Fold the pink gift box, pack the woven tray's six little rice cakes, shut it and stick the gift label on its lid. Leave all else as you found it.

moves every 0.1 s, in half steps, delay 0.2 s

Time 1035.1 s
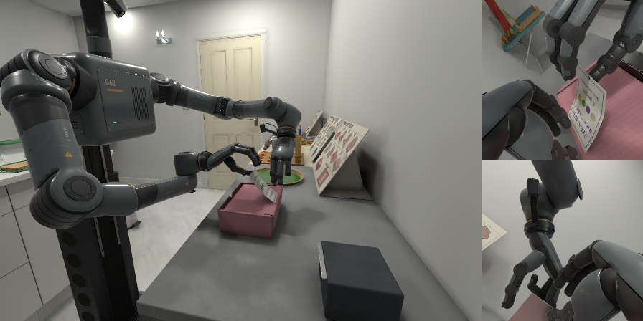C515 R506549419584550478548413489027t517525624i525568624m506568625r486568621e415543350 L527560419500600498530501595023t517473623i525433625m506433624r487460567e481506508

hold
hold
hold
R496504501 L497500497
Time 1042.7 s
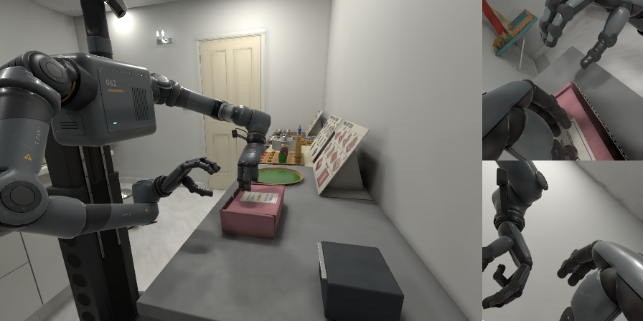C515 R475556405593527475527404496062t516507623i527586625m506586625r484587621e400538335 L503563420500600498530501595022t517472623i525433625m506433624r487460566e474507523

L537468592492484497500t500503500i500497500m500497500
L534468593492482497500t500507500i501493500m500493500
L531468592493482495500t500502500i500498500m500498500
L533468593493484495500t500507500i501494500m500493500
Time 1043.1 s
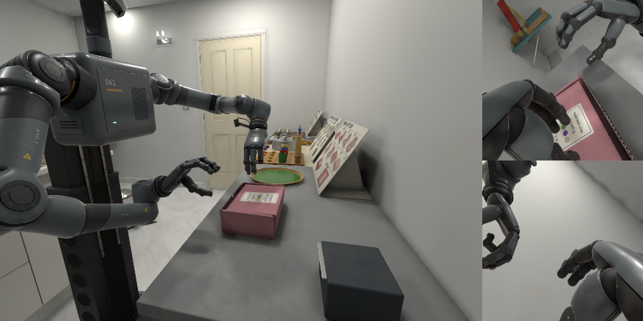C515 R475556405593527475527404496062t516507623i527586625m506586625r484587621e400538335 L509554436503600493520506598036t517479623i526427625m506427624r487460567e467500536

L533468591493484495500t500502500i500498500m500498500
L533472586492484497500t500507500i501493500m500493500e457452538
L526478575492486497500t500502500i500498500m500499500e463458527
L520482556494490498500t500507500i501494500m500494500
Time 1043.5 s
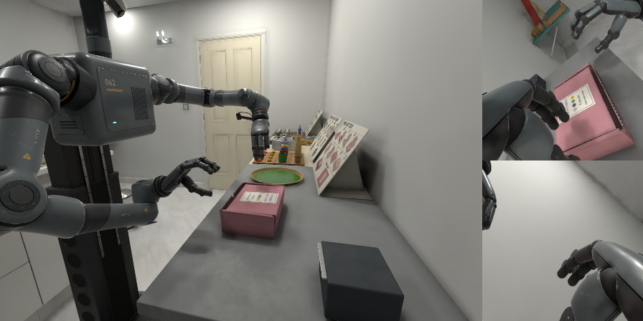C515 R475556405593527475527404496062t516507623i527586625m506586625r484587621e400538335 L516547456508599488508511599047t517485623i526422625m506421624r487460567e456492549

L512486536498494499500t500508500i501493500m500493500
L507492517m500493500
L502498505500498500500
hold
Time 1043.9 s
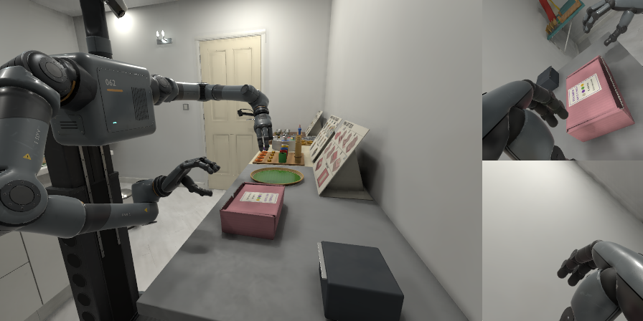C515 R475556405593527475527404496062t516507623i527586625m506586625r484587621e400538335 L520542469511598485500515599060t517491623i527415625m506415625r487460567e450485553

hold
hold
hold
hold
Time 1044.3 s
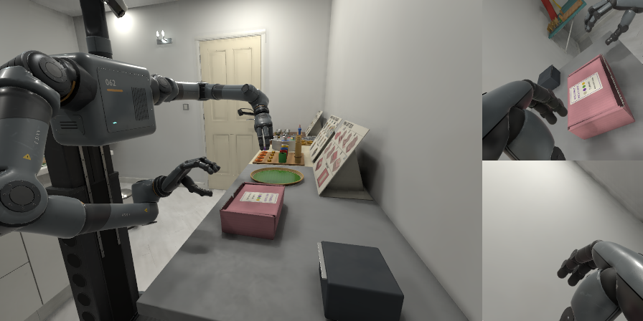C515 R475556405593527475527404496062t516507623i527586625m506586625r484587621e400538335 L521542469511598485499515599067t517495623i527412625m506411624r487460567e449484553

hold
hold
hold
hold
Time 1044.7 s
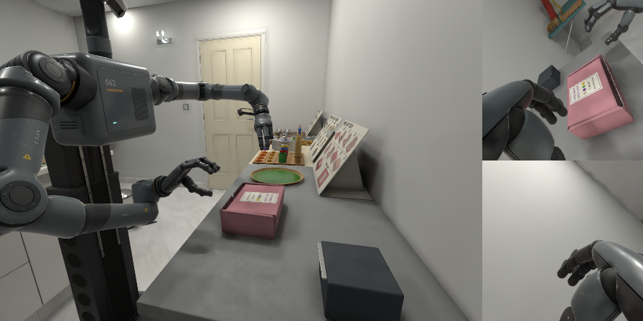C515 R475556405593527475527404496062t516507623i527586625m506586625r484587621e400538335 L521542469511598485499515599067t517495623i527412625m506411624r487460567e449484553

hold
hold
hold
hold
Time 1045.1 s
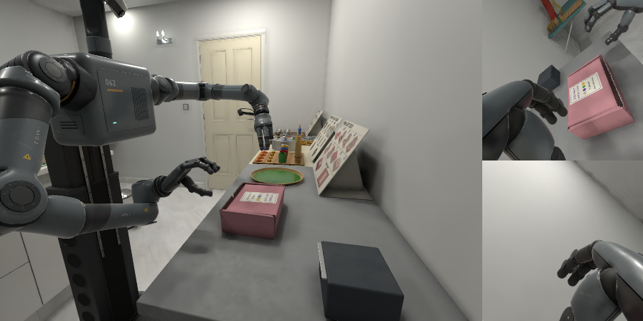C515 R475556405593527475527404496062t516507623i527586625m506586625r484587621e400538335 L521542469511598485499515599067t517495623i527412625m506411624r487460567e449484553

done
